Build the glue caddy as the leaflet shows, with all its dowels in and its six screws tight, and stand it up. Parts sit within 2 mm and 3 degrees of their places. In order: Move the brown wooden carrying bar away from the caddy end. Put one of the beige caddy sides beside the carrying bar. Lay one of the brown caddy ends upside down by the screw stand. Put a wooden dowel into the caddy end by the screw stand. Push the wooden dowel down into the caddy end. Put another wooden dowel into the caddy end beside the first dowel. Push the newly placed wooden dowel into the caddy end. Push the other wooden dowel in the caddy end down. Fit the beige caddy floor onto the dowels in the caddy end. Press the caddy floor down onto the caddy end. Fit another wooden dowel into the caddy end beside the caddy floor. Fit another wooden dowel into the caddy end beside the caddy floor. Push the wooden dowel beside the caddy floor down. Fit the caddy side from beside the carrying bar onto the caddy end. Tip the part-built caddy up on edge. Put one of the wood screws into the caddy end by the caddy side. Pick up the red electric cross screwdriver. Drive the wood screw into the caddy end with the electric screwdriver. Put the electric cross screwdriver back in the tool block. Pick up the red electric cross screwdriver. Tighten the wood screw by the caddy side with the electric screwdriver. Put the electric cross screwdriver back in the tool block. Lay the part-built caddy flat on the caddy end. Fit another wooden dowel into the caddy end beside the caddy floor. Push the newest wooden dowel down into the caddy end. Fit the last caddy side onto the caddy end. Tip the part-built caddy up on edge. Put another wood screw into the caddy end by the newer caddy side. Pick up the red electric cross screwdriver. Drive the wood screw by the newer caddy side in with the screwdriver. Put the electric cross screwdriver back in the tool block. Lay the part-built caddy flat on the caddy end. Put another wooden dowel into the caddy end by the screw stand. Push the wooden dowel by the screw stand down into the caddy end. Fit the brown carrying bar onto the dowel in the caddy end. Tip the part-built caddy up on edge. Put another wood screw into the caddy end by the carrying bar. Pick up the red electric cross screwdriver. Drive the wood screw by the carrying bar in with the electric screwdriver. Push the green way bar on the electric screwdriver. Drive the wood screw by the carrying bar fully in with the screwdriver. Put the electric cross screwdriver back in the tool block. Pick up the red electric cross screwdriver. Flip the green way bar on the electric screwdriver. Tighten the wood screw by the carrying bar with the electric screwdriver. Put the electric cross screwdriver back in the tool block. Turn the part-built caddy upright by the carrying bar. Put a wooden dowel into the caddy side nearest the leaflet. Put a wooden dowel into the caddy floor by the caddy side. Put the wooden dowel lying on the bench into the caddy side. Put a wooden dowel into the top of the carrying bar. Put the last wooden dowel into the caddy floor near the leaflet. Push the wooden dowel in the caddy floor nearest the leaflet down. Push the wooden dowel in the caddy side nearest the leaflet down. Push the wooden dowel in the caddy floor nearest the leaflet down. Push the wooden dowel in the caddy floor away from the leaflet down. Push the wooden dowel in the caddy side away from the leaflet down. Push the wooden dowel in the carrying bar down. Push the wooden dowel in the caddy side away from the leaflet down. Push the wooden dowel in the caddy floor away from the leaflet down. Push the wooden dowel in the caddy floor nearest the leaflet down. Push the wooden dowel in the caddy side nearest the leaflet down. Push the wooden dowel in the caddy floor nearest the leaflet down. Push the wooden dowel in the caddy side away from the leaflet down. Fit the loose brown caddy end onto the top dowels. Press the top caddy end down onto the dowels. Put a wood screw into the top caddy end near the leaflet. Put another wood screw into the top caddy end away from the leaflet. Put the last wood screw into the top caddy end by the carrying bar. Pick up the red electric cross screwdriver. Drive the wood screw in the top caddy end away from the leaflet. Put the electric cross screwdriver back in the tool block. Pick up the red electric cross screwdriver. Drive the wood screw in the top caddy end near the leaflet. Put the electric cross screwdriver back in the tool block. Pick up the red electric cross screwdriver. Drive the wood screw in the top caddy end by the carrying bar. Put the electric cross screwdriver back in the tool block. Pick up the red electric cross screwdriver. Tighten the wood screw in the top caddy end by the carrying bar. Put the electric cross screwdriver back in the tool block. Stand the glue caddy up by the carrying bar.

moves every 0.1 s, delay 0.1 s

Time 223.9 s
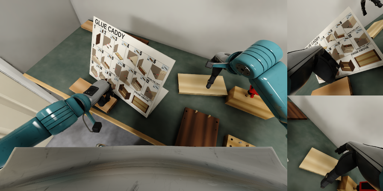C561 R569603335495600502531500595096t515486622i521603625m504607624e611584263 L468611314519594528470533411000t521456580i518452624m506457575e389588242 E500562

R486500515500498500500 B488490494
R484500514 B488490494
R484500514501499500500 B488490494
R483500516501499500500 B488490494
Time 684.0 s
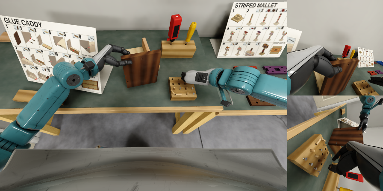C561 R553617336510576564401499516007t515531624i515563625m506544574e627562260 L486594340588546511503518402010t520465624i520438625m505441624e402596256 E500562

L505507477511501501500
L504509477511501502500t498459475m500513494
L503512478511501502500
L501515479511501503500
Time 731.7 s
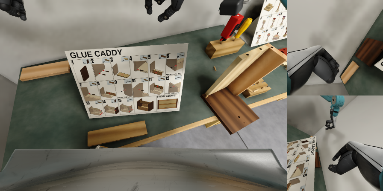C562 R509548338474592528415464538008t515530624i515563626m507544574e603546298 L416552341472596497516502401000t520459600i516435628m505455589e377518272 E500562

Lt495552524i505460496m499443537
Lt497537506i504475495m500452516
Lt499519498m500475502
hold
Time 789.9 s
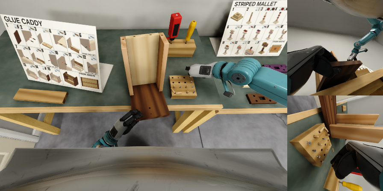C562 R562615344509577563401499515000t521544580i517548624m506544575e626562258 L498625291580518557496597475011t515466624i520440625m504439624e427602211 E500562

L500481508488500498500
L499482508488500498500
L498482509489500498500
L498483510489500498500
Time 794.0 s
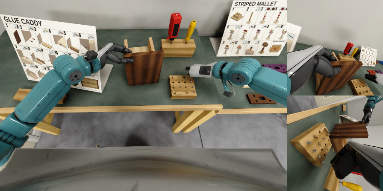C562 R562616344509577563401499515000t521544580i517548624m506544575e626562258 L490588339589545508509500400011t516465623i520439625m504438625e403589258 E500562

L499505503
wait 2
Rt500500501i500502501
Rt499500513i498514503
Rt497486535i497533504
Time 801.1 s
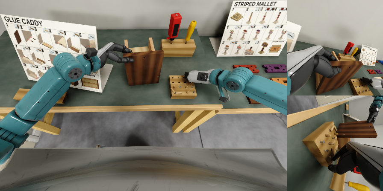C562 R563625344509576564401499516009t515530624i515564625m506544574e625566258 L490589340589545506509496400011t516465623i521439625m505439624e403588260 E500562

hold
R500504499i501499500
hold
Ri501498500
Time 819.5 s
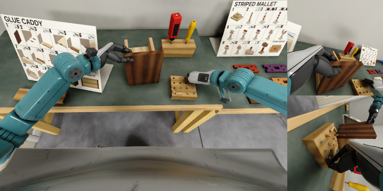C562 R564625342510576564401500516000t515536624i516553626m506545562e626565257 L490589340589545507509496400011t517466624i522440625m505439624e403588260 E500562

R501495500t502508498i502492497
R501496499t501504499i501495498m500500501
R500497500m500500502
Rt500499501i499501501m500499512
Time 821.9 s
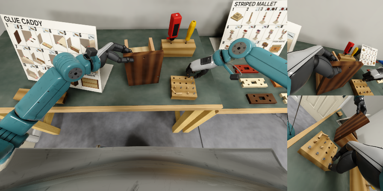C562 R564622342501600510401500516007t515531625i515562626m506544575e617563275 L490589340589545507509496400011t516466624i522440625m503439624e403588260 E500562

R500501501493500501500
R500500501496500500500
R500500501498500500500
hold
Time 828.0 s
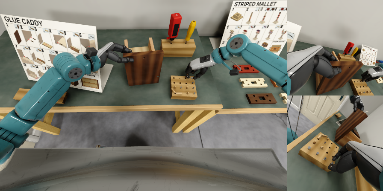C562 R564624343499600500401499516007t515531625i515562625m506544575e614564277 L490589340589545507509497400011t516466624i521440625m503439624e403588260 E500562

Ri499503501
hold
hold
hold
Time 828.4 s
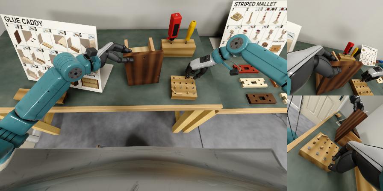C562 R564624343499600500401499516007t515531625i515562625m506544575e614564277 L490589340589545507509497400011t516466624i521440625m503439624e403588260 E500562

hold
hold
hold
hold
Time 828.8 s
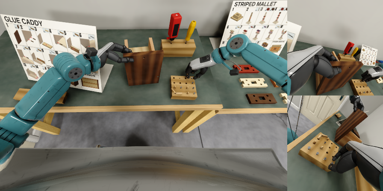C562 R564624343499600500401499516007t515531625i515562625m506544575e614564277 L490589340589545507509497400011t516466624i521440625m503439624e403588260 E500562

Ri499504501
hold
hold
R501505501
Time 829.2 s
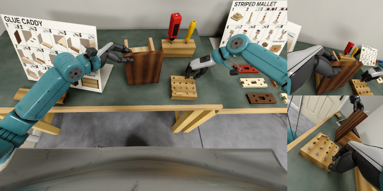C562 R564624343499600500401499516007t515531625i515562626m506544575e614564277 L490589340589545507509497400011t516466624i521440625m503439624e403588260 E500562

hold
hold
Rt500507499i501496500
Ri501495500
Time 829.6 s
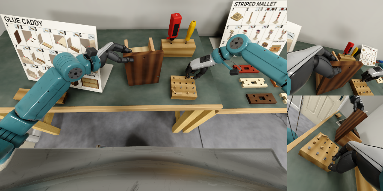C562 R564624343499600500401499516007t515531625i515562626m506544575e614564278 L490589340589545507509497400011t516466624i521440625m503439624e403588260 E500562

Rt500504500i501494500
R501505500t500501499i501493499
Ri501492499
Ri501492499
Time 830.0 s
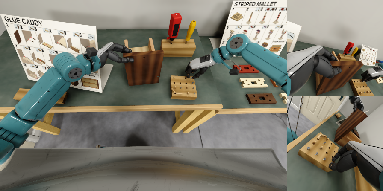C562 R564624343499600501401499516002t515534625i516559626m506544575e614564278 L490589340589545507509496400011t516466624i521440625m503439624e403588260 E500562

Ri501493499 Lt503458476m502514494
Rt500503499i500495498m500500499
Rt500507498i501493497m500500497
Rt500508498i501493497
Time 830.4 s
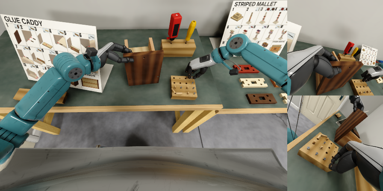C562 R564624343499600501401499516000t515534624i516554626m506544574e614564278 L490589340589545507509496400011t516466624i521440625m505439624e403588260 E500562

Rm500500497
Rm500500497
Rm500500497
Rm500500497
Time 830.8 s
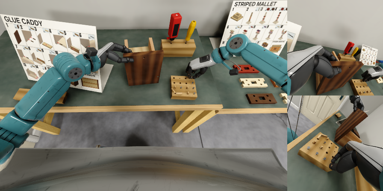C562 R564624343499600501401499516000t515535624i516554625m507544570e614564278 L490589340589545507509496401011t516466624i522440625m505439624e403588260 E500562

Rm500500497
hold
Rm500500497
hold
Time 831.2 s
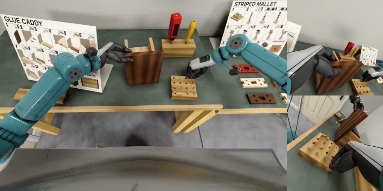C562 R564624343499600501401499516000t515535624i516554625m507544567e614564278 L490589340589545507509496401011t516466624i522440625m505439624e403588260 E500562

R502505500m500500497
R502506500
hold
R502507500
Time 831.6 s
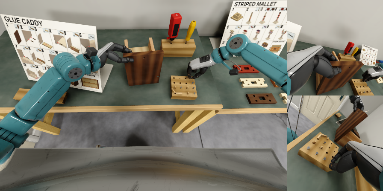C562 R564624343499600501401499516000t515535624i516554625m507544564e613564278 L490589340589545507509496401011t516466624i522440625m505439624e404588260 E500562

hold
hold
hold
R502505500
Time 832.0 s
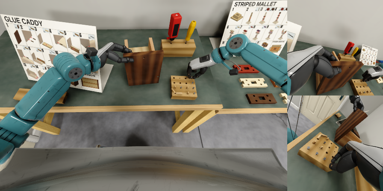C562 R564625343499600501401499516000t515535624i516553625m507544563e613564278 L490589340589545507509496401011t516466624i522440625m505439624e404588260 E500562

R502503500 Lt504458476m499514494
R502501500
R501499500
R501496500
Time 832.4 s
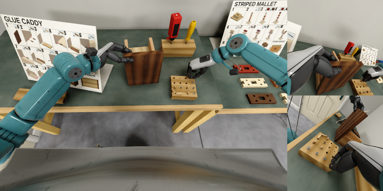C562 R564624343500600500401500516000t515535624i516554625m507544563e614564277 L490589340589545507509496401011t516466624i521440625m504439624e403588260 E500562

R500494500
R500494501
R500496501
R500498501
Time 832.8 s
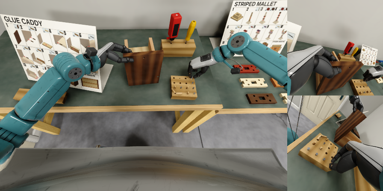C562 R564622343500600500401500516000t515535624i516553625m507544563e614563277 L490589340589545507509496400011t516466624i521440625m504439624e403588260 E500562

hold
hold
Rt502507498m500501499
R500500500
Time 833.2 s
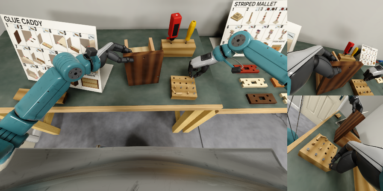C562 R564622343500600500401500516000t515535624i516553625m507544563e614563277 L490589340589545507509496400011t516466624i521440625m504439624e403588260 E500562

R500497500
R500495499
R500493500
R500493500
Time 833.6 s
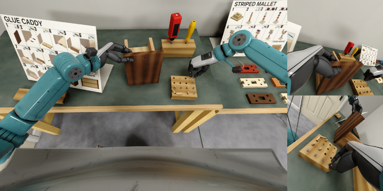C562 R564620343500600500401500516000t516535624i516554625m507545563e615562277 L490589340589545507509496400011t516466624i521440625m504439624e403588260 E500562

R500493500
R500493500
R500492501
R500491501e503493501
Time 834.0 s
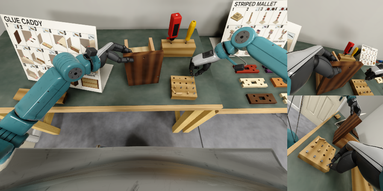C562 R564617342500600500401500516000t516537623i517552625m507545563e616561277 L490589340589545507509496400011t516466624i521440625m504439624e403588260 E500562

R499493500
R499495500
R500496500
R501497501
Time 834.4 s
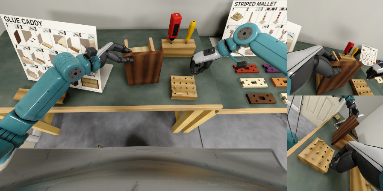C562 R564614342500600500401500516000t516537623i517552625m507545563e616559277 L490589340589545507509496400011t516466624i521440625m504439624e403588260 E500562

hold
hold
R500500500
hold
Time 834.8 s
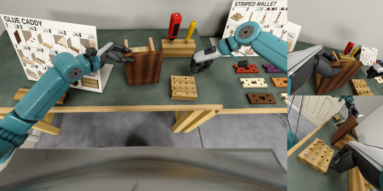C562 R564613342500600500401500516000t516537623i517552625m507545563e617558277 L490589340589545507509496400011t516466624i521440625m504439624e403588260 E500562

hold
hold
hold
hold
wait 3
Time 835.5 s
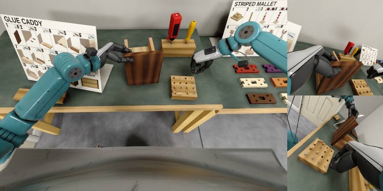C562 R564613342500600500401500516000t516537623i517552625m507545563e617558277 L490589340589545507509496400011t516466624i521440625m504439624e403588260 E500562

hold
hold
hold
hold
hold
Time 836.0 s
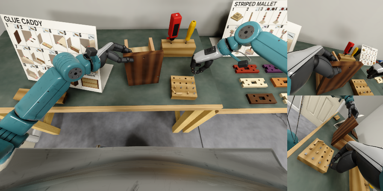C562 R564613342500600500401500516000t516537623i517552625m507545563e617558277 L490589340589545507509496400011t516466624i521440625m504439624e403588260 E500562

hold
Rt500505499
hold
hold
hold
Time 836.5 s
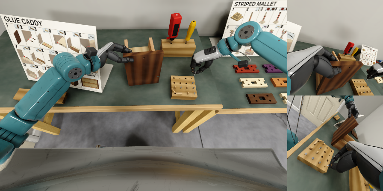C562 R564613342500600500401500516000t516537624i517552625m507545563e617558277 L490589340589545507509496400011t516466624i521440625m504439624e403588260 E500562

Rt500506498
hold
hold
R495499498503499499500
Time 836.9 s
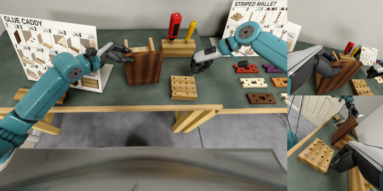C562 R564613342500600500401500516000t515537623i517552625m507545563e617558277 L490589340589545507509496400011t516466624i521440625m504439624e403588260 E500562

R489497494505498498500
R484496490508497498500
R480496489511496497500
R478497488512495497500
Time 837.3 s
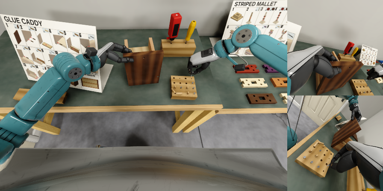C562 R558611339503599512401502512000t515537623i517552625m507545563e619558274 L490589340589545507509496400011t516466624i521440625m504439624e403588260 E500562

R478499488512495497500
R479500488513495496500
R479501488513494496500
R478502489513494497500
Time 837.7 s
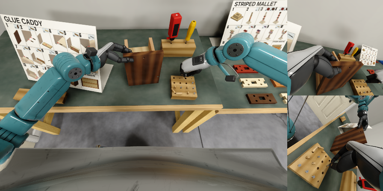C562 R550611335507595529400505506000t515537623i517552625m507545563e620559272 L490589340589545507509496400011t516466624i521440625m504439624e403588260 E500562

R478502490512495497500
R479502490512495497500
R479502490513495496500
R478503490513495496500
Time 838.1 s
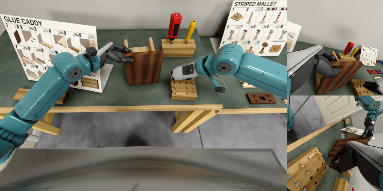C562 R540611331509587549401511499000t515537623i517552625m507545563e619563271 L490589340589545507509496400011t516466624i521440625m504439624e403588260 E500562

R478504490513495496500
R479505490513495497500
R480505490513495497500
R480505490513495496500
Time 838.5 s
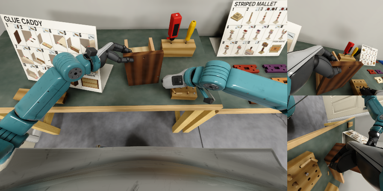C562 R532613327509577564401516495000t515537623i517552625m507545563e616568271 L490589340589545507509496400011t516466624i521440625m504439624e403588260 E500562

R479504491513495496500
R478503492513495496500
R478504493513495496500e485516500
R477505495513495496500
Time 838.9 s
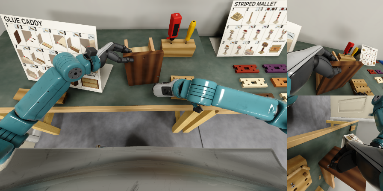C562 R522613324508562578403523491000t515537623i517552625m507545563e610576270 L490589340589545507509496400011t516466624i521440625m504439624e403588260 E500562

R477506497513495496500
R477507497513495497500
R477509497513495497500
R477509497513495496500
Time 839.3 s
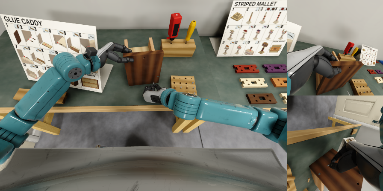C562 R511616323504543590405531489000t515537623i517552625m507545563e601585269 L490588340589545507509496400011t516466624i521440625m504439624e403588260 E500562

R477509497513495496500
R478508497513495496500
R478509497513494496500
R478508499513495497500
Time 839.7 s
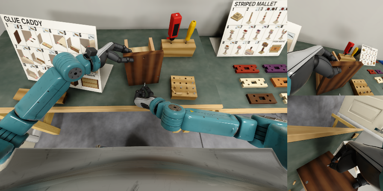C562 R501619321499525597409539489000t515538623i517552625m507545563e593591266 L490588340589545507509496400011t516466624i521440625m504439624e403588260 E500562

R478508501512495497500
R478508503510496497500
R478508505509496497500
R481507506507497498500
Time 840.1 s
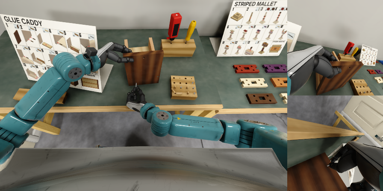C562 R491621323493509599411545490000t515538623i517552625m507545563e584595265 L490588340589545507509496400011t516466624i521440625m504439624e403588260 E500562

R485505506505498499500 Li498532483m501515493
R490503505503498499500
R493503503502499499500
hold
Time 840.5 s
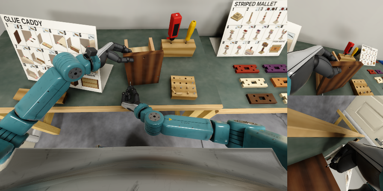C562 R486623325491503600412547491000t515538623i517552625m507545563e580596265 L490588340589545507509496400011t516466624i521440625m504439624e403588260 E500562

hold
hold
R500500501500499500500
R499499502499498500500
R500499503499497500500
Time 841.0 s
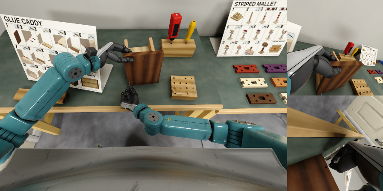C562 R486623325491503600412547490000t515538623i517552625m507545563e579596265 L490588340589545507509496400011t516466624i521440625m504439624e403588260 E500562

R500500504499496500500
R500500504499495500500
R500500504499496499500
R500500504499496499500
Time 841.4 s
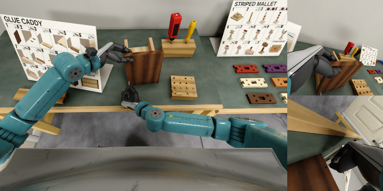C562 R485622326484504599413547484000t515538623i517552625m507545563e582594269 L490588340589545507509496400011t516466624i521440625m504439624e403588260 E500562

R500500503499497500500
R500500502499498500500
hold
R500501501
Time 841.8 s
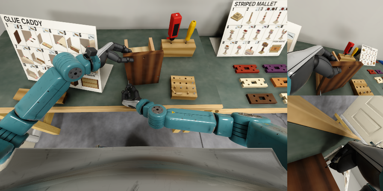C562 R485622327481506598414547480000t515538623i517552625m507545563e583592271 L490588340589545507509496400011t516466624i521440625m504439624e403588260 E500562

hold
R500500501
hold
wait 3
R501499501
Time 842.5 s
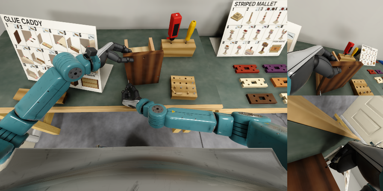C562 R485622327481506598414547480000t515538623i517552625m507545563e583592271 L490588340589545507509496400011t516466624i521440625m504439624e403588260 E500562

R502498501
R503499501
hold
hold
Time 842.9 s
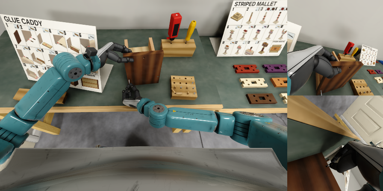C562 R486622327481506598414547480000t515538623i517552625m507545563e583592271 L490588340589545507509496400011t516466624i521440625m504439624e403588260 E500562

hold
R501500500
R501501500
R502501501
